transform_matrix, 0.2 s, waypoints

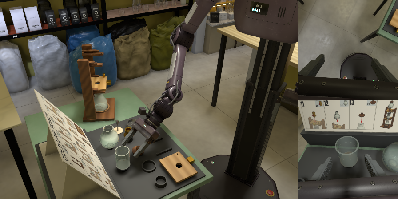R 572 -281 89, 80 -17 -58, -21 -98 0, 75. L 254 199 255, 34 -1 -94, 0 -100 1, 110. Base. Camera 1144 289 866, -64 -53 -56, -63 77 0
right matrix: 0.564 -0.211 0.798 0.572 -0.120 -0.977 -0.174 -0.281 0.817 0.002 -0.577 0.089; gripper: 0.075
left matrix: 0.940 -0.004 0.342 0.254 -0.001 -1.000 -0.008 0.199 0.342 0.007 -0.940 0.255; gripper: 0.110
base: 0.000 0.000 0.000

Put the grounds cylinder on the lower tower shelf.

right matrix: 0.565 -0.211 0.798 0.597 -0.120 -0.978 -0.173 -0.287 0.816 0.002 -0.577 0.064
left matrix: 0.944 -0.004 0.329 0.254 -0.002 -1.000 -0.007 0.199 0.329 0.006 -0.944 0.255
